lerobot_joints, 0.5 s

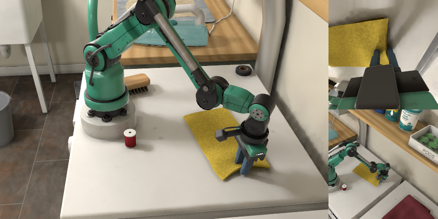R joints 38 48 136 7 97 -48, 301 -207 868, -3 17 -98, 18 -97 -17, 18. Camera 59 -775 1428, 9 82 -57, 99 -11 1
{"j1.pos": 37.9, "j2.pos": 47.9, "j3.pos": 135.8, "j4.pos": 6.9, "j5.pos": 97.3, "j6.pos": -47.7, "grip.pos": 24}

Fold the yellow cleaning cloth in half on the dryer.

{"j1.pos": 37.6, "j2.pos": 47.8, "j3.pos": 136.2, "j4.pos": 6.9, "j5.pos": 97.3, "j6.pos": -47.3, "grip.pos": 13}
